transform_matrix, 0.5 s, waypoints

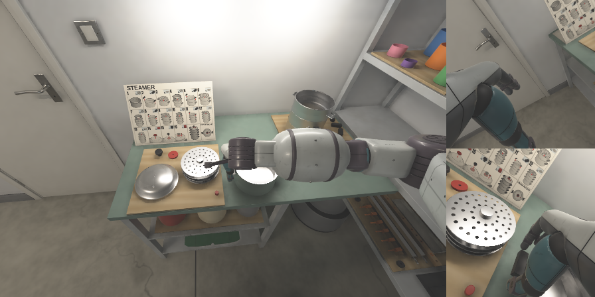R 618 -95 85, 0 0 -100, 100 -4 0, 41, tips 22 16 153, 22 100 155, 9 54 91. L 498 665 263, 0 0 -100, -100 0 0, 119, tips 21 14 152, 30 -130 154, 6 -130 154. Base. Head -8 47. Camera 185 -11 682, 68 -9 -73, -14 -99 0
right matrix: 0.041 0.999 -0.002 0.618 0.999 -0.041 -0.003 -0.095 -0.003 -0.002 -1.000 0.085; gripper: 0.041; thumb: 0.022 0.016 0.153; index: 0.022 0.100 0.155; middle: 0.009 0.054 0.091
left matrix: 0.000 -1.000 0.000 0.498 -1.000 0.000 0.000 0.665 0.000 0.000 -1.000 0.263; gripper: 0.119; thumb: 0.021 0.014 0.152; index: 0.030 -0.130 0.154; middle: 0.006 -0.130 0.154
base: 0.000 0.000 0.000
head: -0.139 0.821

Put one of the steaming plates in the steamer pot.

right matrix: 0.041 0.999 -0.002 0.619 0.999 -0.041 -0.003 -0.095 -0.003 -0.002 -1.000 0.117; index: 0.021 0.100 0.155; middle: 0.009 0.054 0.092
left matrix: 0.000 -1.000 -0.001 0.498 -1.000 0.000 -0.001 0.664 0.001 0.001 -1.000 0.263
